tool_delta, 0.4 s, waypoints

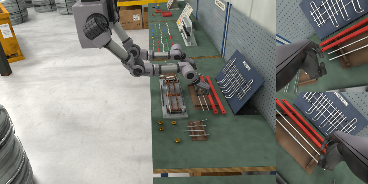R 359 866 1310, 0 100 0, 98 0 22, 4, tips 15 33 109, 22 61 110, 5 43 74, -11 40 66, -27 38 60. L 342 867 1654, 0 100 0, -98 0 -19, 5, tips 16 -32 108, 22 -61 109, 5 -44 74, -11 -40 66, -27 -38 60. Base. Camera 955, -4 52 85, 100 7 0

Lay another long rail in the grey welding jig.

R477496500495505504499t500500500i500500500m500500499r500500500l500500500 L487488500507508507501t500500500i500500500m500500500r500500500l500500500 B500500500
